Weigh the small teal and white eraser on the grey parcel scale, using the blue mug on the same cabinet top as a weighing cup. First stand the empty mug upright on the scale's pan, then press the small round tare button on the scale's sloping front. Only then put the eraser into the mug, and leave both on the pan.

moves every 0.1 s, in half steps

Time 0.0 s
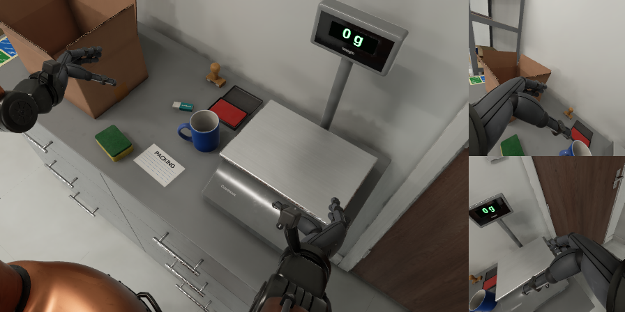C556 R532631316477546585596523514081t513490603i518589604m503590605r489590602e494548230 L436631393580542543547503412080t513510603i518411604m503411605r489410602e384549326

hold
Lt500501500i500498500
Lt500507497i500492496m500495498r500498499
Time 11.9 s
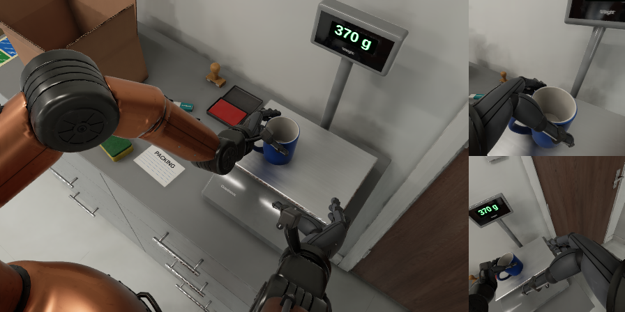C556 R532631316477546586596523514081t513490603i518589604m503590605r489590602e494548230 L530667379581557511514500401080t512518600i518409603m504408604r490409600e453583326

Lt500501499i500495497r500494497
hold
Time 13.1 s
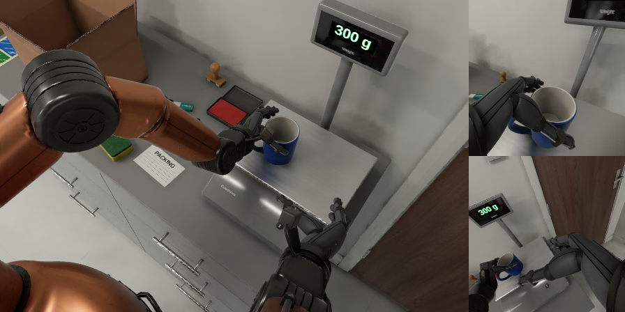C556 R532631316477546586596523514081t533501605i519595602m503594605r489592602e494548230 L530667379581557511514500401080t513520598i518401598m504400599r490400596e453583326

Rt528574465i504524482m500532484r497525486
Rt494566463i502514487m500524484r497521487
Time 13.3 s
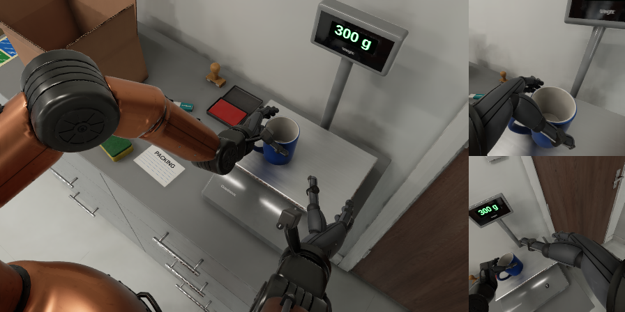C556 R532631316477546585596523514056t567546586i521613590m503616597r488606596e494548230 L530667379581557511514500401080t513520598i518401598m504400599r490400596e453583326

Rr498515487
Rt485516491i500500499m501505495
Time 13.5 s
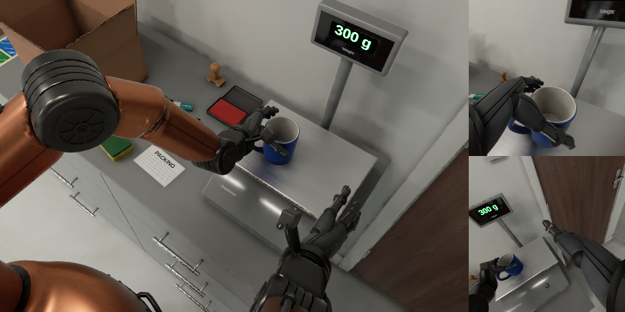C556 R532631316477546585596523514032t560577567i522617585m503626589r486616588e494548230 L530667379581557511514500401080t513520598i518401598m504400599r490400596e453583326

Rt494501501i497490510m500493506r499502498
Rt496488508i492465522m499458519r500481512
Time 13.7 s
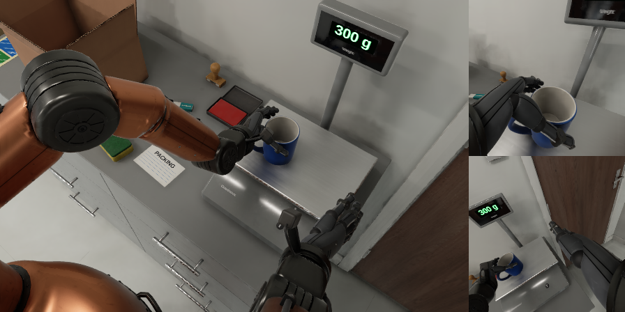C556 R532631316477546586596523514024t550585564i521615587m504626588r485620583e494548230 L530667379581557511514500401080t513520598i518401598m504400599r490400596e453583326

Rt490476511i492439521m500422504r503437513
Rt480466506i496440510m502423470r506419483
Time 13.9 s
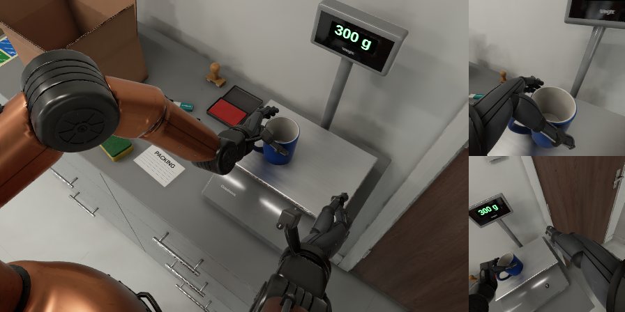C556 R532631316477546585596523514000t545574572i514584606m503582605r486593599e494548230 L530667379581557511514500401080t513520598i518401598m504400599r490400596e453583326

Rt473464496i500458499m503454461r506440460
Rt480475494r503476464
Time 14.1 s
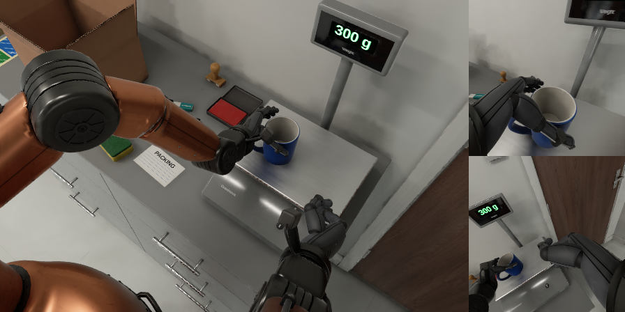C556 R532631316477546585596523514000t534557574i514554608m504542581r490544585e494548230 L530667379581557511514500401080t513520598i518401598m504400599r490400596e453583326

Rt489488495i501492498
Rt496495499m500499495r500499494
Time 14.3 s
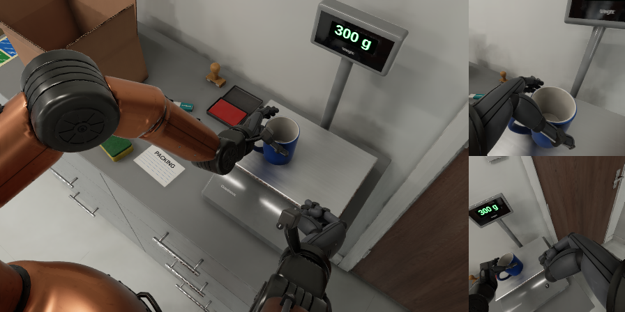C556 R532631316477546586596523514000t520540569i514542605m505536566r492533560e494548230 L530667379581557511514500401080t513520598i518401598m504400599r490400596e453583326

R501502502t498497499i501496499m500500496r500500496 L497496499
R511508510500498493500i500498500 L488480500
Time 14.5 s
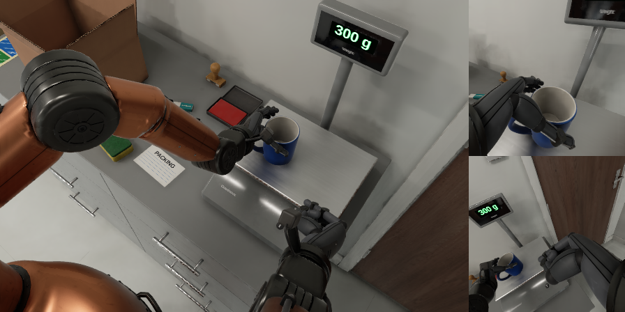C556 R532632316477546585596523514000t519538568i515540605m505536563r492533557e494548230 L530667379581557511514500401080t513520598i518401598m504400599r490400596e453583326

R523514519499494487500i499500500 L479464501
R531522528499492479500i500501500 L467450503
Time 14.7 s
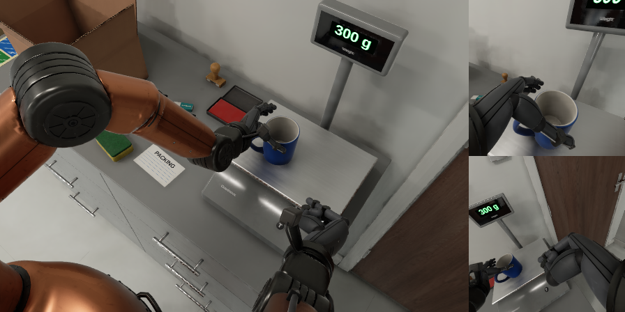C556 R534633317477547585597520515000t518537568i515540604m505536563r492533556e497549232 L528664379581557511514500401080t513520598i518401598m504400599r490400596e451579326

R534532534499492475500i500501500 L453446507
R528544532499490470500 L435452524500502504500
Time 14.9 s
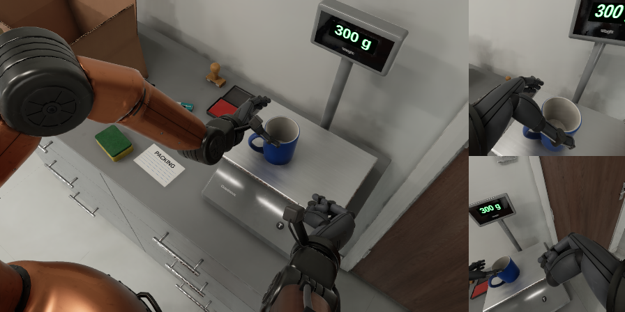C556 R538636321479550584598510519000t518537568i515538604m505536563r492533556e503552237 L523657380581557511514500401080t513521598i518401598m504400599r490400596e446573326

R518552527500488468500 L422470541501504509500
R508556521500488468500i500501501 L421494556500508512500
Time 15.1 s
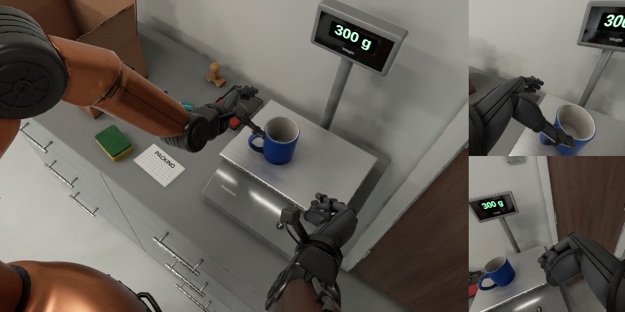C556 R540641324480551583598501522000t518537568i515538604m505536563r492533556e509556242 L517654383580559511513500401080t513521598i518401598m504400599r490400596e440569329

R501560518499488466500 L422514565499510514500
R494562513500488465500 L428524570500508516500
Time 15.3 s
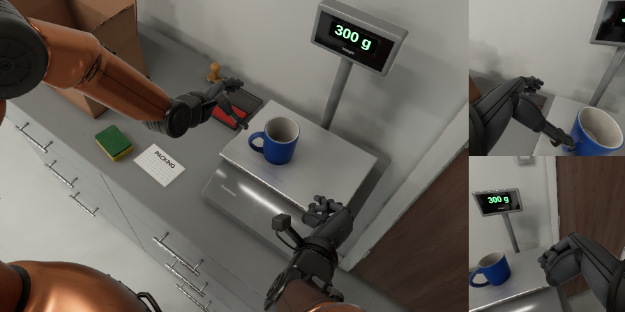C556 R541649326484554582595486528000t518537568i515539604m505536563r492533556e515562248 L506655390577564507509501400080t513521598i518401598m504400599r490400596e434568335

R486564508501488467500i499501501 L430526571502508515500e460510547
R482564501500488468500 L430528571502510515500
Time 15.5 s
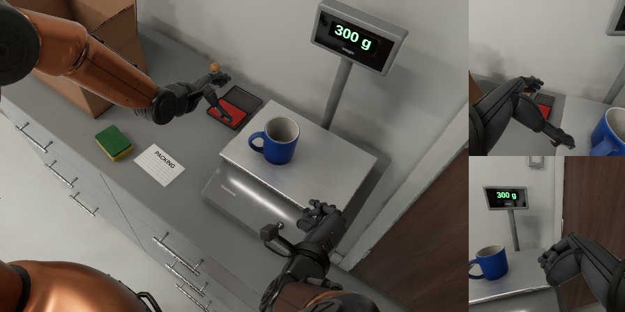C556 R539656327487556582591474532000t518537568i515540604m505536563r492533556e520568253 L498658398573568505506502400080t513521598i518401598m504400599r490400596e429569340

R478562499499488466500 L429530572500510516500
R473558497500488465500 L429530572500508516500
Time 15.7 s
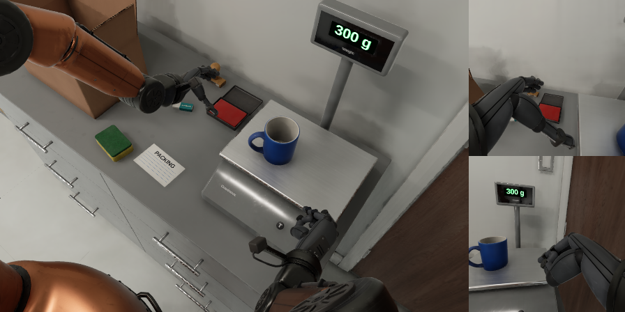C556 R537662327490558581586463536000t518537568i515539604m505536563r492533556e525575258 L491662405569572503502502400080t513521598i518401598m504400599r490400596e424571345

R467552496500488465500 L427530573500508516500
R466546494500488468500 L428530570500508516500
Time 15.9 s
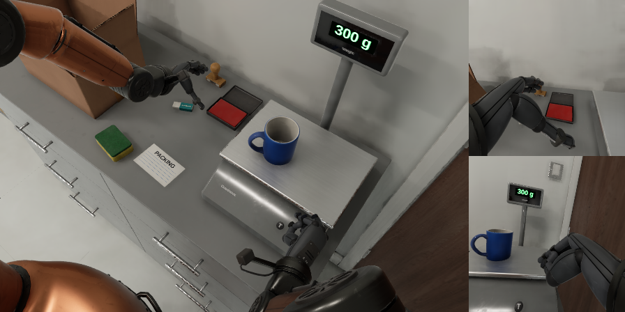C556 R534668327494558581578452540000t518537568i515539604m505536563r492533556e528583262 L483665413565576501499502400080t513521598i518401598m504400599r490400596e418574350

R465540495500486468500 L425528570500508516500
R465534495499486466500 L431528564500510516500
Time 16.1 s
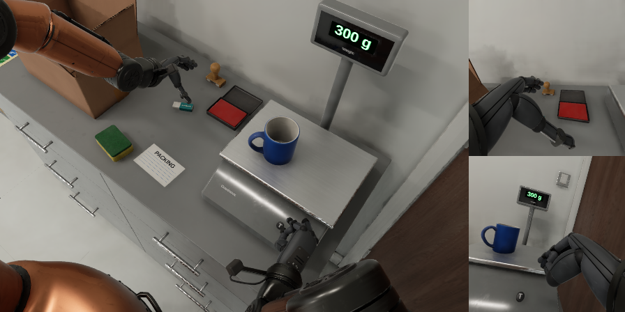C556 R531673326497559581570443543000t518537568i515539604m505536563r492533556e530589266 L474669420560580499495502400080t513521598i518401598m504400599r490400596e412577355

R465528495499488466500 L436528561502510515500
R474528499500488468500 L441534561501508513500
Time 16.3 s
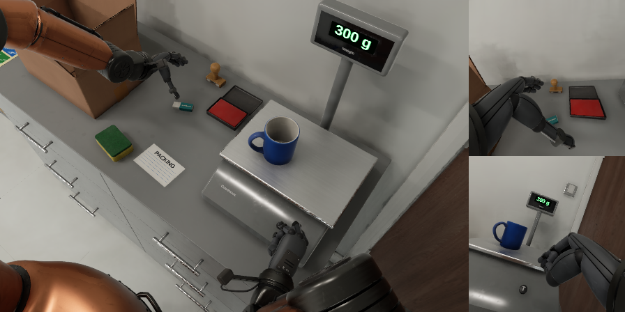C556 R527676325501559581560435547000t518537568i515539604m505536563r492533556e531594269 L467672427555584497491502400080t513521598i518401598m504400599r490400596e406581360

R485526502500490472500 L447540559500506512500
R494528506499490475500 L455546550500506512500
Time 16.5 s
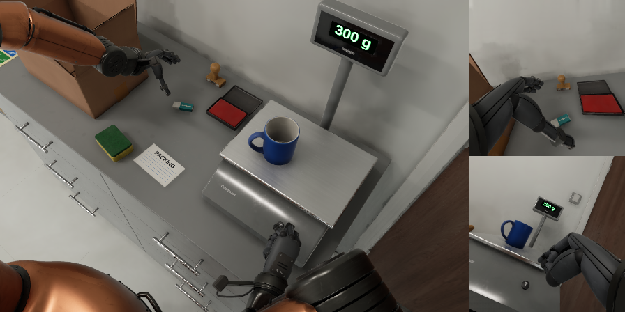C556 R526678326504559581553430548000t518537568i515539604m505536563r492533556e531599271 L462675431552586496490501401080t513521598i518401598m504400599r490400596e400587364

R502528508498492478500 L464550537500506512500
R505524509500492481500 L478550522501506509500
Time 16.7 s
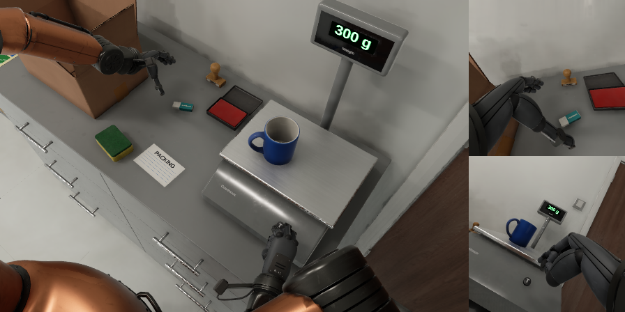C556 R526682327507558581543425550000t518537568i515539604m505536563r492533556e531602273 L457682437547588494487500401080t513521598i518401598m504400599r490400596e396594367

R507520508500494484500 L492546510501504506500
R507518508499496487500 L499538503501504506500
